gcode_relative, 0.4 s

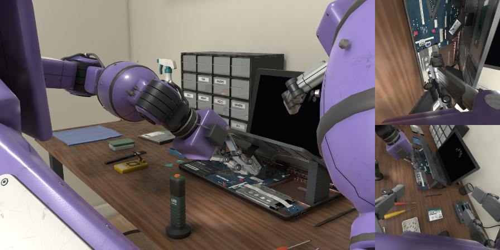R 572 -287 1036, 57 63 -52, 82 -45 35, 128. L 651 -29 827, 74 -18 -65, 67 16 72, 0. Camera 120 -563 1104, 57 79 -23, 81 -59 -1

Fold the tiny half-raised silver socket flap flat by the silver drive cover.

T1 G91 G1 X0.0 Y0.1 Z0.0
T2 G91 G1 X-61.0 Y32.6 Z55.4 A0.5 B8.5 C-3.9 S40.0
